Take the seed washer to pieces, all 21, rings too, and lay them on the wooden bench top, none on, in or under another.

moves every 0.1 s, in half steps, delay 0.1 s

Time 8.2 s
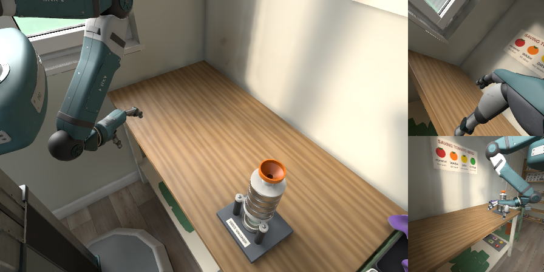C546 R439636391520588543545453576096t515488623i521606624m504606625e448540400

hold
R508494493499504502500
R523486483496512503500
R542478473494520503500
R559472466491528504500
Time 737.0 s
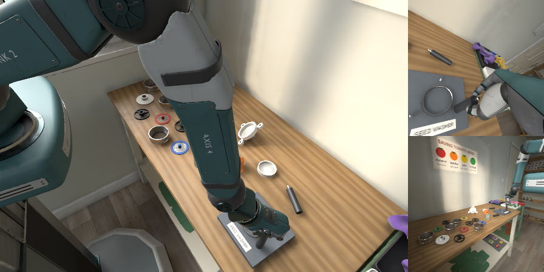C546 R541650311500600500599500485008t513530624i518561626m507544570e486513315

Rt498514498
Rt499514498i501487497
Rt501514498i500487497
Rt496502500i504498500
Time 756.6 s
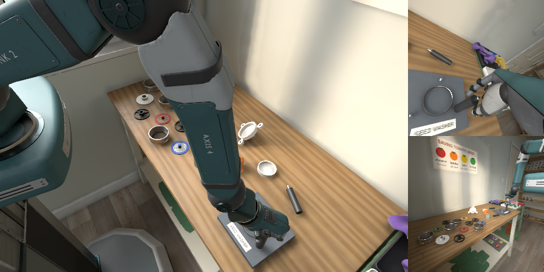C546 R541650311500600500599500485006t501531625i529559626m507544570e486513315

Rt511496499i489503499
Rt507502499i494497499
Rt503508499i498491498
Rt502512499i501488498
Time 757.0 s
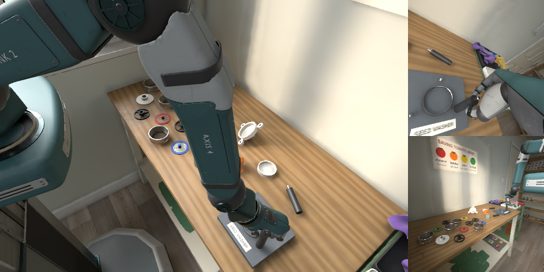C546 R541650311500600500599500485013t514526624i516564626m507544570e486513315

Rt498510499i501489498
Rt498510498i502490498
Rt498510497i503490497
Rt497511498i504489497
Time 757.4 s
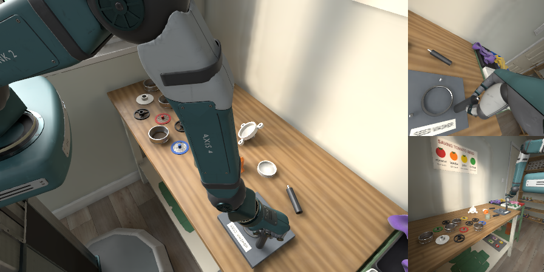C546 R541650311500600500599500485009t514529625i516561626m507544570e486513315

Rt496511498i504489497
Rt497512498i504488497
Rt498513498i503488497
Rt499513498i501488497
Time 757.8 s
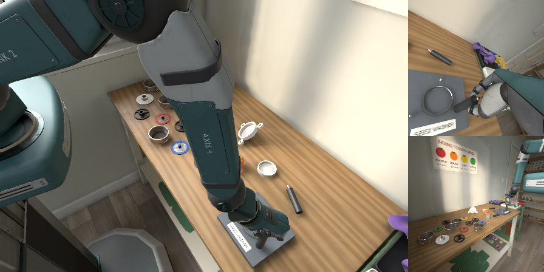C546 R541650311500600500599500485006t509531625i522560626m507544570e485513315

Ri500488496
Rt497502500i503498500
Rt495499500i504501500
Rt495497500i503502500
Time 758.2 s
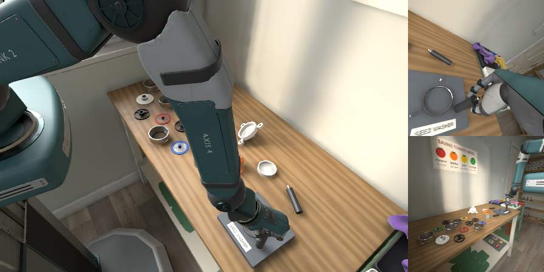C546 R541650311500600500599500485001t503535624i527556626m507544570e485513315

Rt500495500i500504500
Rt506493500i494507500
Rt512493500i489507500
Rt513494500i488505500
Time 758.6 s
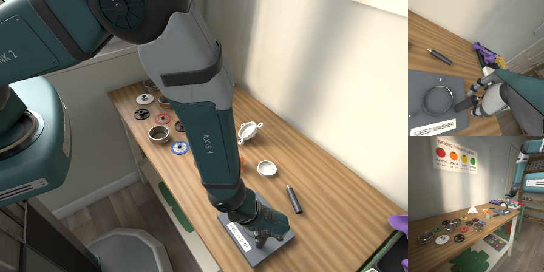C546 R541650311500600500599500485008t502530625i528561626m507544570e486513315

Rt509500499i492500499
Rt505506499i497493499
Rt502511498i500489498
Rt499511498i501488498
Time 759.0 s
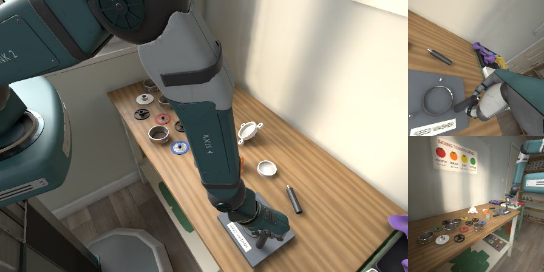C546 R541650311500600500599500485011t515527624i516563626m507544570e486513315

Rt498510498
Rt498510498i503490497
Rt498510498i504490497
Rt497511498i504489497
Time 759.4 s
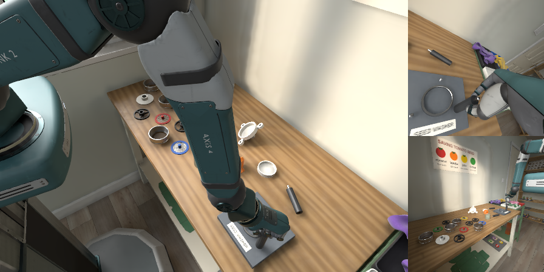C546 R541650311500600500599500485008t513529624i517561626m507544570e486513315

Rt497512498i504488497
Rt497513498
Rt498513498i502488496
Ri500488496
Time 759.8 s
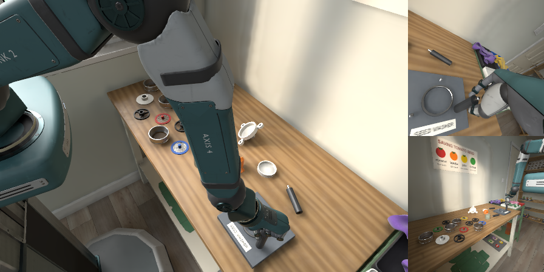C546 R541650311500600500599500485004t507532624i524559626m507544570e486513315

Rt497502500i503497500
Rt496500500i503500500
Rt495498500i504501500
Rt498497500i502503500
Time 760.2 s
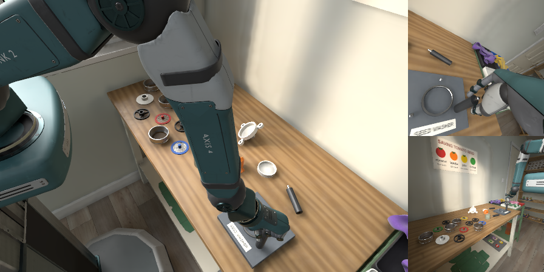C546 R541650311500600500599500485002t502534624i529557626m507544570e486513315

Rt503494500i496506500
Rt510493500i491507500
Rt513494500i487506500
Rt510497500i490502500
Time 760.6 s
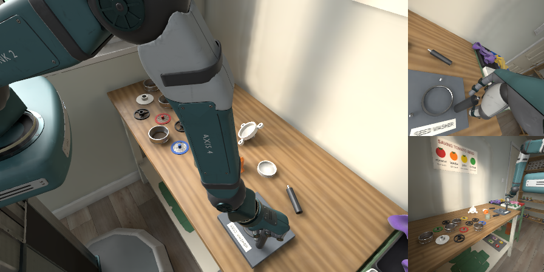C546 R541650311500600500599500485012t507527625i523564626m507544570e486513315

Rt506503499i495496499
Rt503509498i499490498
Rt502512498i501488498
Rt499510498i502489497
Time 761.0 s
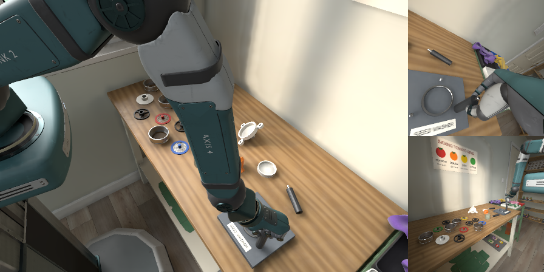C546 R541650311500600500599500485009t515529624i516562626m507544570e486513315

Rt498509498
Rt498510498i503490497
Rt497511498i504489497
Rt496512498i504489497
Ri503488497
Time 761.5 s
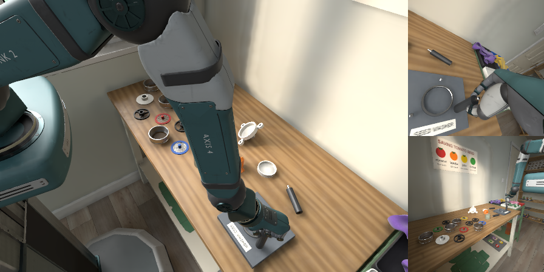C546 R541650311500600500599500485008t512530624i519561626m507544570e486513315

Rt498513498i502487497
Ri501487497
Rt501512499
Rt497501500i503498499
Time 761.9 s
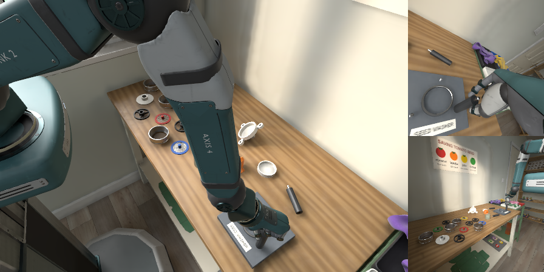C546 R541650311500600500599500485003t505533624i525558627m507544570e486513315

Rt495499500i504501499
Rt496498500i504502500
Rt500495500i499505500
Rt507493500i493507500
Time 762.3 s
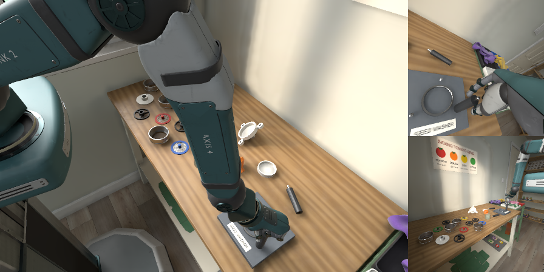C546 R541650311500600500599500485003t500533625i530558626m507544570e486513315

Rt513493500i488507500
Rt512495500i488504500
Rt508501499i493498499
Rt504507499i498492499
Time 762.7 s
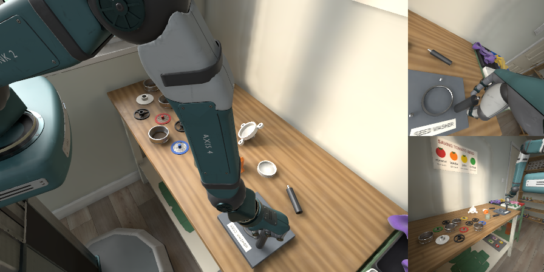C546 R541650311500600500599500485014t512526625i518565626m507544570e486513315

Rt502512498i501488498
Rt499510498i501489498
Rt498509498
Rt498510498i503490497
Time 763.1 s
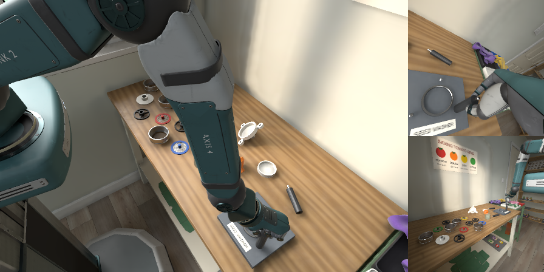C546 R541650311500600500599500485008t514529624i516561626m507544570e486513315

Rt497510498
Rt496511498i504489497
Rt497512498i504489497
Rt497513498i503488497
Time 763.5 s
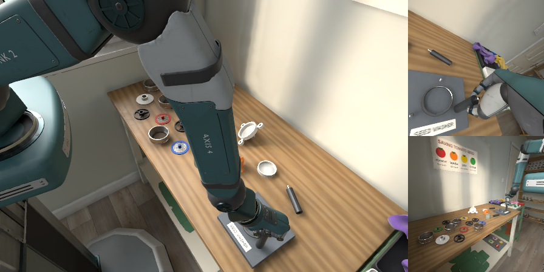C546 R541650311500600500599500485007t510530625i520560626m507544570e486513315

Rt498513498i502488497
Ri500488497
Rt496503500i502497500
Rt495497500i504500499
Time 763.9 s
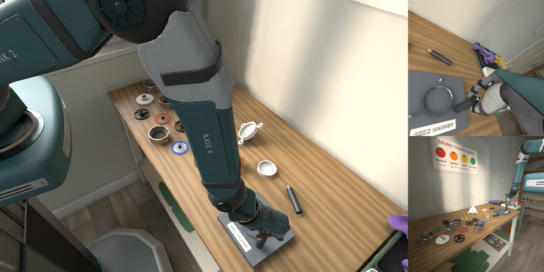C546 R541650311500600500599500485000t505536624i526557626m507544570e486513315

Rt495496500i505502499
Rt498495500i501503500
Rt504493500i495506500
Rt511492500i490507500
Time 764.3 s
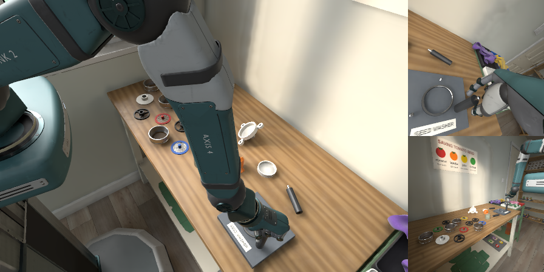C546 R541650311500600500599500485005t500532624i529559626m507544570e486513315

Rt514494500i488506500
Rt510498500i491501500
Rt505505499i496494499
Rt502510498i500489498
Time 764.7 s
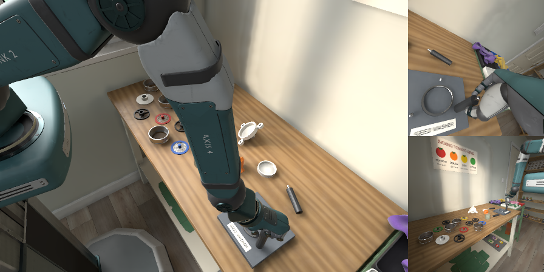C546 R541650311500600500599500485012t515527624i516563626m507544570e486513315

Rt501512498i501488498
Rt498510498
Ri502490497
Rt497510498i503490497
Rt497511498i504490497
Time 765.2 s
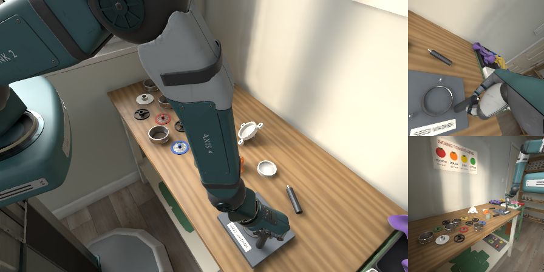C546 R541650311500600500599500485008t514529624i516561626m507544570e486513315

Rt496512498i504489497
Rt497512498i504488497
Rt498513498
Rt499512498i501488497
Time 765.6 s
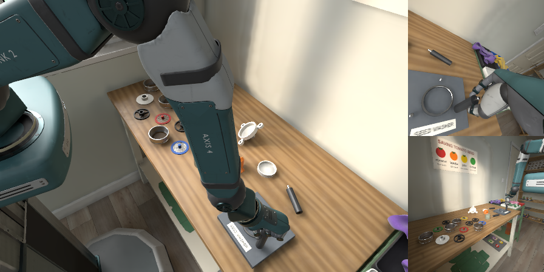C546 R541650311500600500599500485005t508531625i523559626m507544570e486513315

Rt501512498
Rt496501500i503499500
Rt495498500i504502500
Rt496497500i503503500
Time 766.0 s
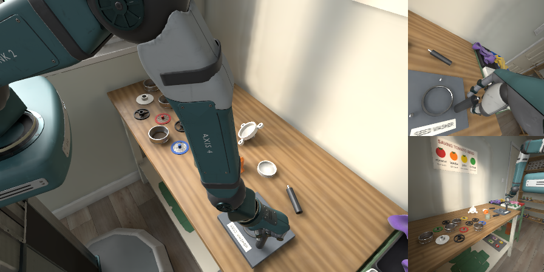C546 R541650311500600500599500485001t503534625i527556626m507544570e485513315

Rt502494500i498505500
Rt509493500i492507500
Rt513493500i488506500
Rt511497499i489503499
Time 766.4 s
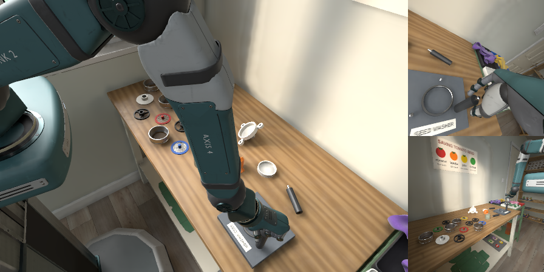C546 R541650311500600500599500485009t504529625i526562626m507544570e486513315

Rt507502499i494497499
Rt503508499i498491499
Rt501511498i500488498
Rt498510498i501489497
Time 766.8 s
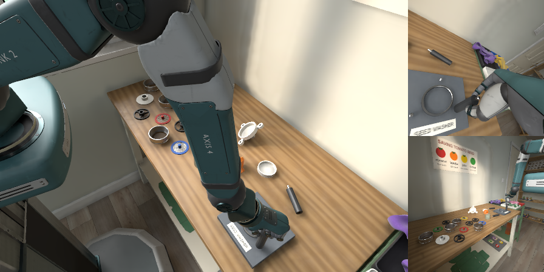C546 R541650311500600500599500485010t515528624i516562626m507544570e486513315

Ri502490497
Ri503490497
Rt497511498i504490497
Rt497512498i505489497
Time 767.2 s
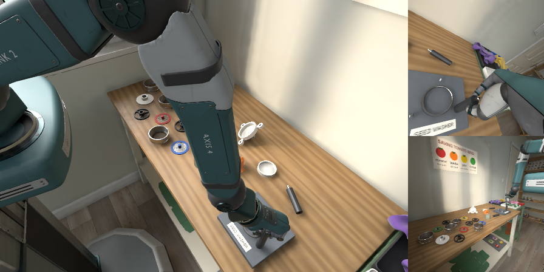C546 R541650311500600500599500485008t513529624i516561626m507544570e486513315

Rt496512498i504489497
Rt498512498i503488497
Rt499512499i501488497
Rt500512499i500488497
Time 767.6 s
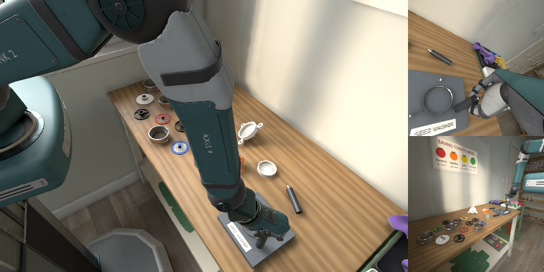C546 R541650311500600500599500485004t507532624i524559626m507544570e486513315

Rt496502500i502498500
Rt495499500i504501500
Rt496497500i504502500
Rt500495500i500504500
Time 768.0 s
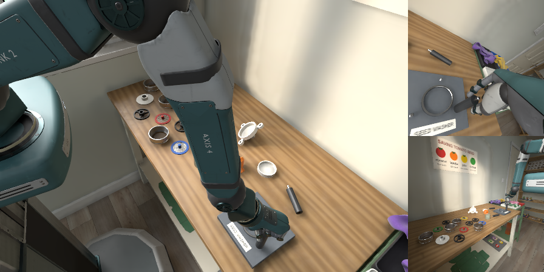C546 R541650311500600500599500485002t502534625i528557626m507544570e486513315

Rt506493500i494506500
Rt512493500i489507500
Rt513495500i488505500
Rt509500499i492500499
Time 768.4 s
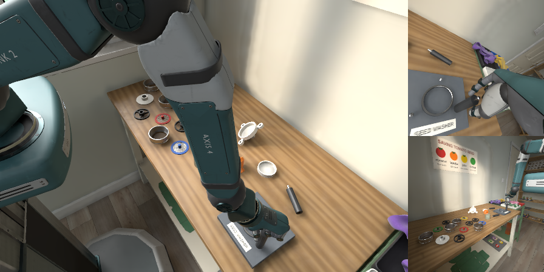C546 R541650311500600500599500485011t506527625i524563626m507544570e486513315

Rt504506498i496493498
Rt502511498i500489498
Rt499511498i501489498
Ri502490498
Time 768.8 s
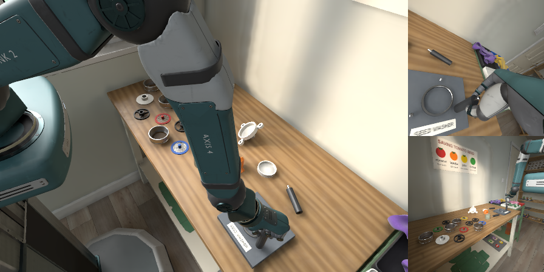C546 R541650311500600500599500485009t515529624i515562626m507544570e486513315

Rt498510498i503490497
Rt497510498
Rt497511498i504489497
Rt497512498i504489497
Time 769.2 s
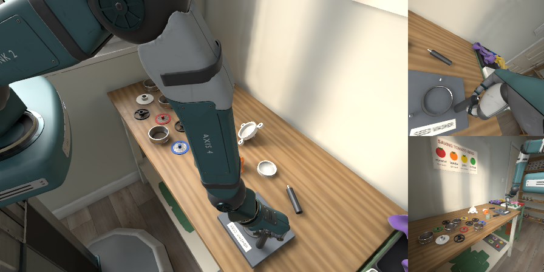C546 R541650311500600500599500485008t513529624i517561626m507544570e486513315

Rt497513498i504488497
Ri502488497
Rt500512498i501488497
Rt497502500i503497500
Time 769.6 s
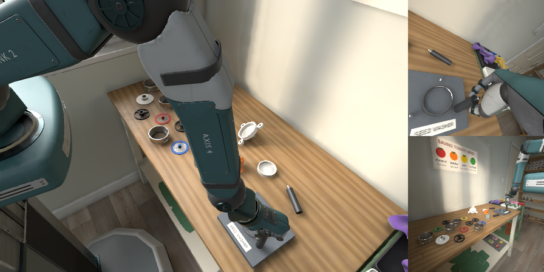C546 R541650311500600500599500485003t506533624i525558626m507544570e486513315

Rt495500500i503500500
Rt495498500i504502500
Rt498497500i502503499
Rt504494500i497506500
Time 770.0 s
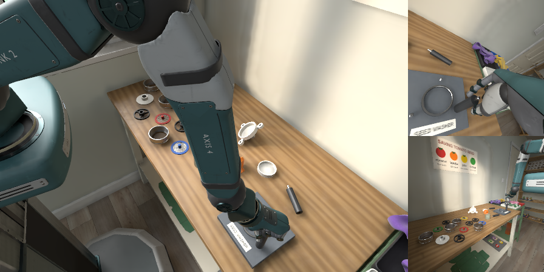C546 R541650311500600500599500485003t501533624i529557626m507544570e486513315

Rt510493500i490507500
Rt513494500i487506500
Rt510497500i490502500
Rt506503499i495496499
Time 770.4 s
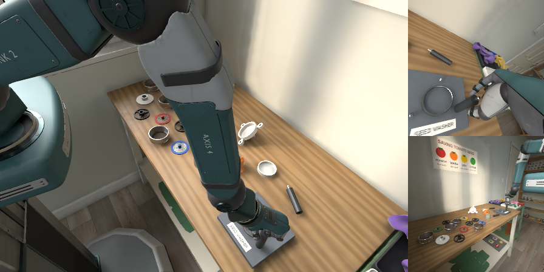C546 R541650311500600500599500485013t509526625i521565626m507544570e486513315

Rt503509498i499490498
Rt502512498i501488498
Rt499510498i502489498
Rt498510498
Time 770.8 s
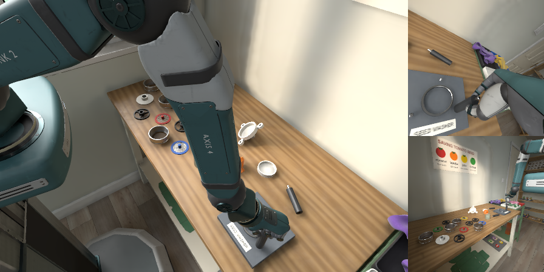C546 R541650311500600500599500485009t515529624i516561626m507544570e486513315

Rt497510498i503490497
Rt497511498i504489497
Rt497512498i504489497
Rt497512498i503488497
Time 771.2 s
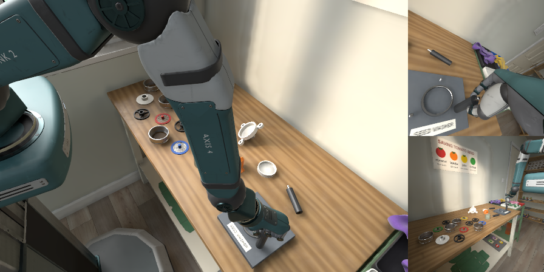C546 R541650311500600500599500485008t511530624i520561626m507544570e486513315

Rt498513498i502488497
Ri501488496
Rt501512498i500488496
Rt496501500i503498500
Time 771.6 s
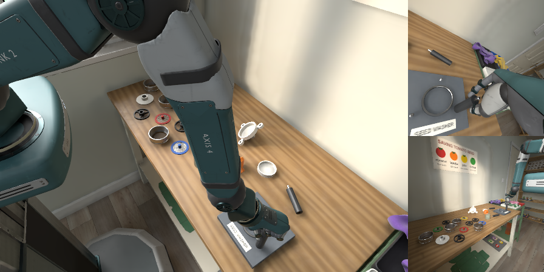C546 R541650311500600500599500485002t505534624i526557626m507544570e485513315

Rt495498500i504501500
Rt496497500i503502500
Rt501495500i499505500
Rt507493500i493507500
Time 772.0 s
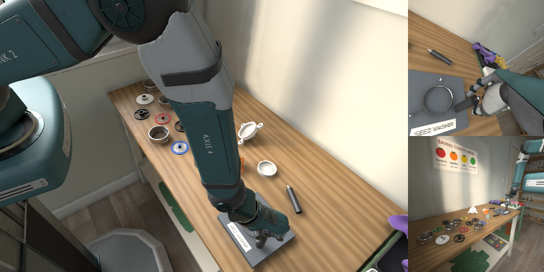C546 R541650311500600500599500485004t500532624i530558626m507544570e486513315

Rt512493500i488507500
Rt512495500i488504500
Rt508501499i493498499
Rt504507499i498492499
